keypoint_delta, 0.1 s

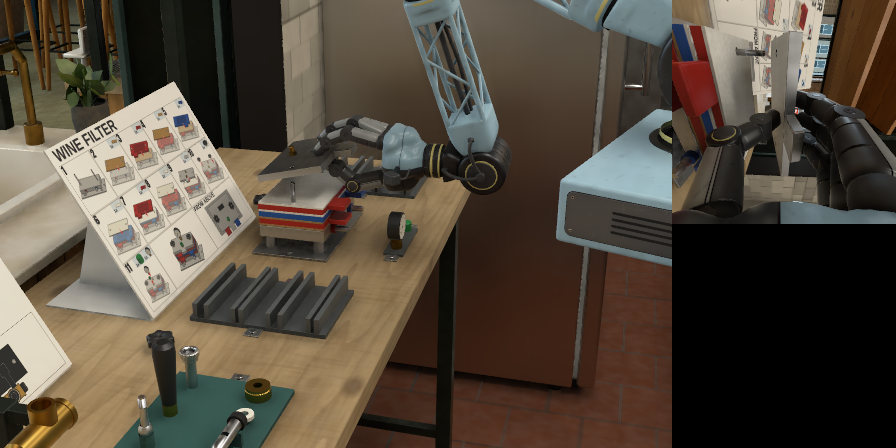R -24 524 1554, -95 1 30, -1 -100 0, 19, tips 0 -15 175, 30 14 178, 0 27 178, -30 14 178. Camera 684, -1 39 92, 100 2 0

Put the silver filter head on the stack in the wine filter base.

R500501500500483500500513500t500526487i500484493m500485495r500484493
